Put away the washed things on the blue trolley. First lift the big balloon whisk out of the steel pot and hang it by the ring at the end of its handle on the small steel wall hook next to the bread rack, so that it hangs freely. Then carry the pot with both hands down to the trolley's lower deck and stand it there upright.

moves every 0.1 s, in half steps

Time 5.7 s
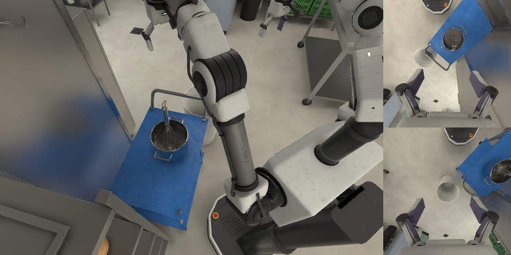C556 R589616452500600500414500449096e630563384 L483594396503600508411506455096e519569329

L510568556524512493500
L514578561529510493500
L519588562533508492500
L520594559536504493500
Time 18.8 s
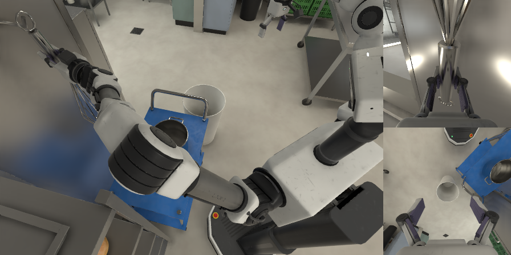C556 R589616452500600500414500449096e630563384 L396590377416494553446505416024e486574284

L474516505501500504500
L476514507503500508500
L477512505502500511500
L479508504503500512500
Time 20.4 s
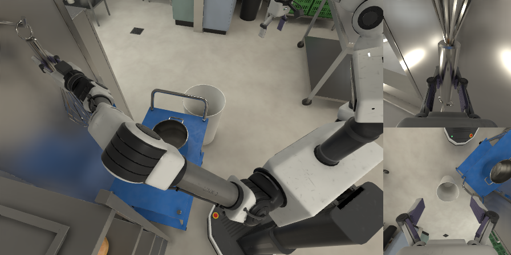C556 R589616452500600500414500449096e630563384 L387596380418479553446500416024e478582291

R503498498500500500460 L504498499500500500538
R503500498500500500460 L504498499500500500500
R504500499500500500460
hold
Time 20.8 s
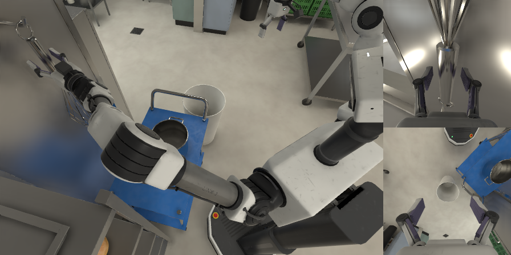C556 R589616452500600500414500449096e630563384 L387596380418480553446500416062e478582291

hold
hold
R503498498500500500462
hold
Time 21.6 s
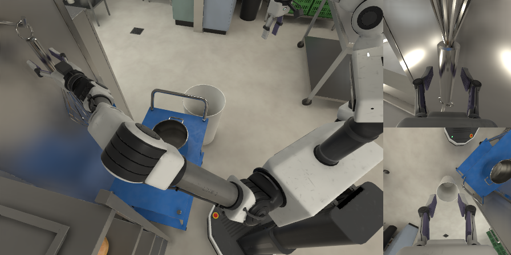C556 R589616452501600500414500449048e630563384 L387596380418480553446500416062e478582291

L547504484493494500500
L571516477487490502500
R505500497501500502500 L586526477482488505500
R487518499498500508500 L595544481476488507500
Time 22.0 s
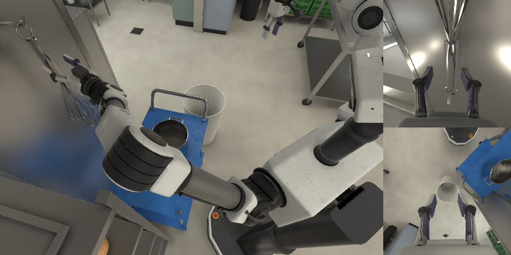C556 R589616452500600500414500449048e630563384 L400600376415483549451491413062e482578286

R462540501497498517500 L595560485471488510500
R435562500493498526500 L592576490468490514500
R420574498492498532500 L584586493466492518500
R413578495489500534500 L579592496467496522500
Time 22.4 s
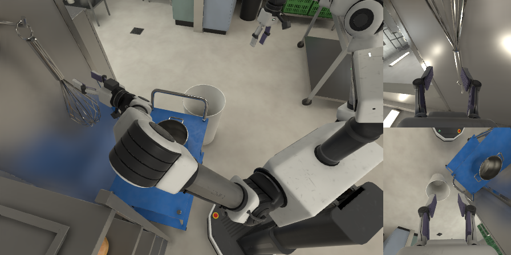C556 R576628452484599495416484448048e627565386 L416614374413486547458469414062e485575287

R412578491487500535500 L575594498468498524500
R415574487487500535500 L573596502470502524500
R415574487487500535500 L573598502470506524500
R415574487487500535500 L573598505470512524500
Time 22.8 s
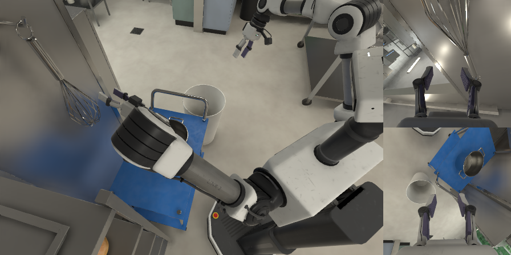C556 R559643449465592486422462451048e620570391 L430633375417483552463447424062e482579297

R413576488485502536500 L570600504472514523500
R413576488487502535500 L569600503474518522500
R414576490487502535500 L568602498475518521500
R414576492489504534500 L568602494477520520500
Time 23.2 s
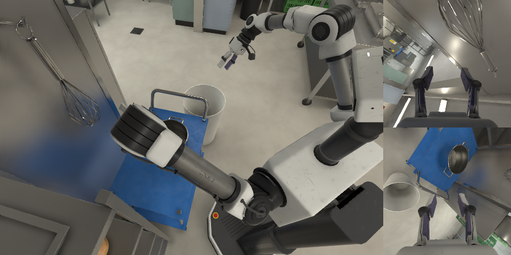C556 R542657447446581478431442456048e612578397 L442652375425482564464430438062e476588307

R416576493489504534500 L568602491477522520500
R416578496490506533500 L569604485476522518500
R417578495491506534500 L568604479476522518500
R417578495493506533500 L565602472477522520500
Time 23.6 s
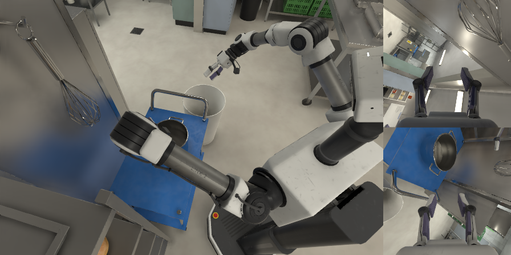C556 R525672446430567475443427462048e602591403 L454671373436485576466417455062e469603315

R419578493493508533500 L562600467477522520500
R418580492495508532500 L563600461478522522500
R419580493496510534500 L561598458477522523500
R420580491497510535500 L563598454476524525500
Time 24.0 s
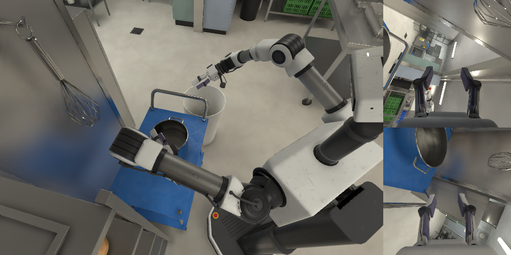C556 R509688444417551476457415468048e593608408 L465690366449490585473408473062e461623315

R423578488499512534500 L560592453479524526500
R430574484498512533500 L559586452480524525500
R437568484498514530500 L556578454484524523500
R446558483497512528500 L552568459487522520500
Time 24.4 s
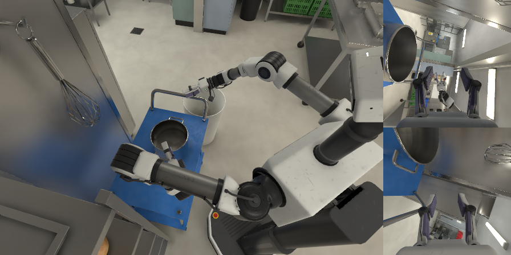C556 R495702442408533481473408472048e586627409 L476706358463494593485402487062e457640312

R453548483499512524500 L543558464489520517500
R472530487499508517500 L531538477492514510500
R488514493 L517518489
R501500497501502504500
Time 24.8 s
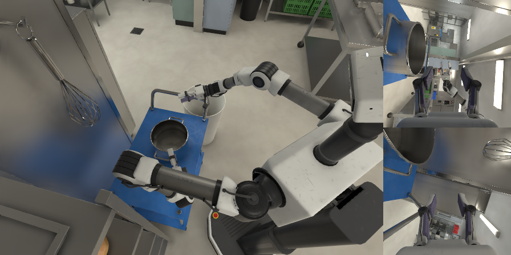C556 R490707440404524485480405474048e583638408 L480713354470496595490401492062e456649310

L506498498
hold
R504500499 L503500498
R504508499e501518502 L502508499e501508502
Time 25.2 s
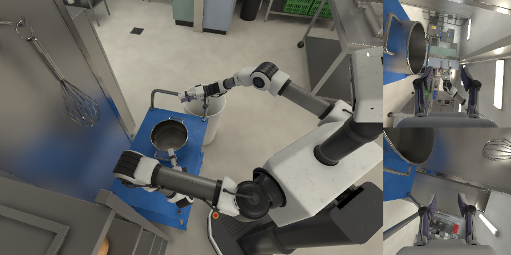C556 R490708440404524485481405474048e582638408 L480713354471496595490401492062e456649310

R504520499e501530502 L502520499e501522502
R503534498e500544500 L502534499e501536502
R502544499e501554502 L502546499e504546509
R503554498e501564502 L504554499e507556517
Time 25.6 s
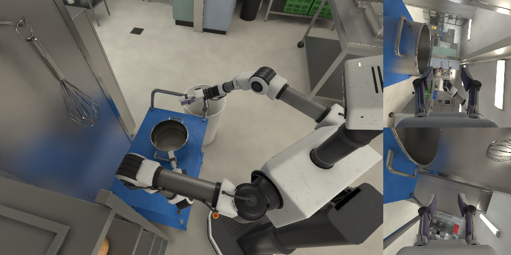C556 R490715440404524485481405474048e582645409 L480720354471496595490401492062e456655310

R504554499e501564502 L504554499e505556516
R506550498e501558502 L504548499e503550508
R503544498e500556500 L502544499e502546503
R503540498e500552500 L503542498e501544502
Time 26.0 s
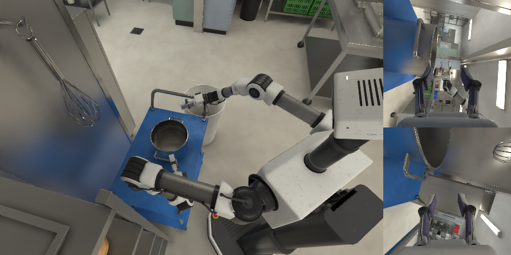C556 R490725440404524485481405474048e583654409 L480730354471496595490401492062e457665312

R503542498e500554500 L503542498e501544502
R503542498e500552500 L504540499e500542500
R503544498e500554500 L503544501e501544502
R503548498e500558500 L502548499e502550503
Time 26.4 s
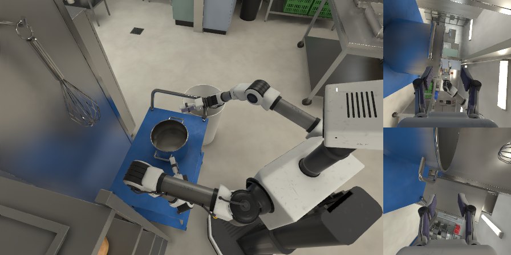C556 R490733440404524485481405474048e582663409 L480739354471496595490401492062e457673312

R504546499e501556502 L502546499e502548503
R504542499e501552502 L502542499e501544502
R503540498e500552500 L503542498e501544502
R503542498e500552500 L503542498e500544500
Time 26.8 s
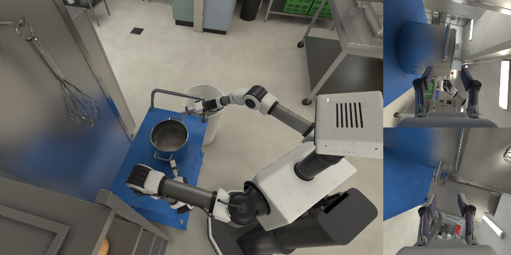C556 R490742440404524485481405474048e583672409 L480748354471496595490401492062e457682312

R503536498e500548500 L503536498e498538497
R503528498e500538500 L503526501e495530489
L503514501e496516491
hold
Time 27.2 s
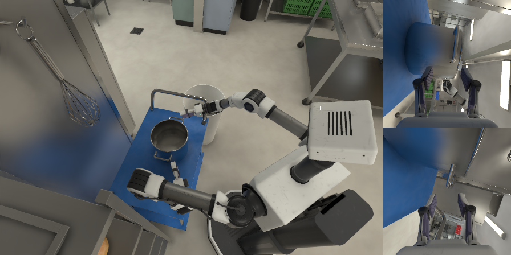C556 R490747440404524485481405474048e582678408 L480752354471496595490401492062e456688310

L503498498
L503498498
R503500501
hold
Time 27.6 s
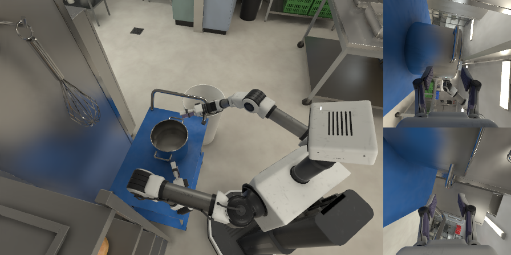C556 R490747440404524485481405474048e582678408 L480752354471496596490401492062e456688309

R498500497500498500496 L495496503503500501488
R485500488501494502500 L480492513508502502500
R472502480505488504500 L463488527514504503500
R466504477506482506500 L451486535518508505500
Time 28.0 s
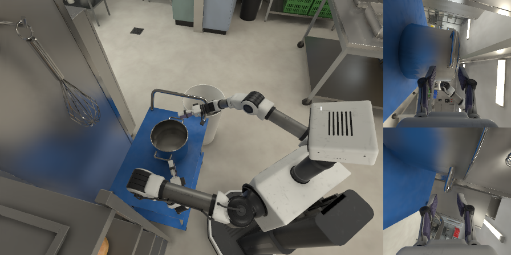C556 R486748437405523481483406471044e582681408 L476751357473490596491401487050e456687310

R467506479506480506500 L448484537520508506500
R472504483506480506500 L448482534520508506500
R476504485505484504500 L454484532519506504500
R480502487503488505500 L462486525514504503500
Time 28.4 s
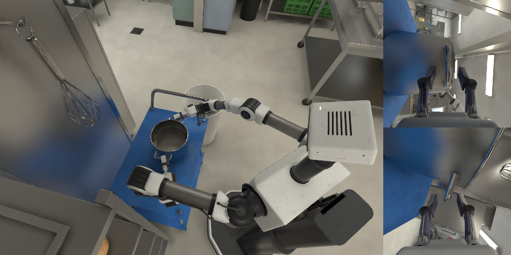C556 R480749434407521470490406467044e582693408 L465748364479476595493404474050e457685311

R482502488502492503500 L474490519508502502500
R492500491 L487492509
L497496502
hold
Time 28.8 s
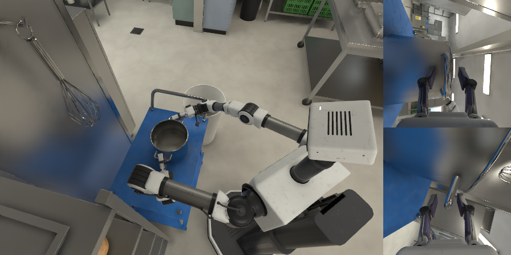C556 R477749433408520467492406466044e582701406 L462747366479474594493404472050e457685313

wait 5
L502498499
hold
hold
hold
R505496497500500500460 L503498498501500502460
R505496497500500500460 L503498498501500502460
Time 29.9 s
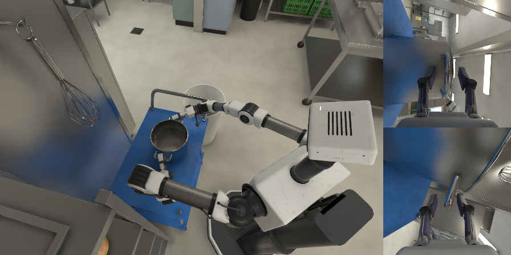C556 R477749433408520468492406466042e582701406 L462748365479474594493404472050e457685313

R505498497500500500460 L502498499500500500460
R507498496500500500476 L503498501500500500461
hold
L503496501
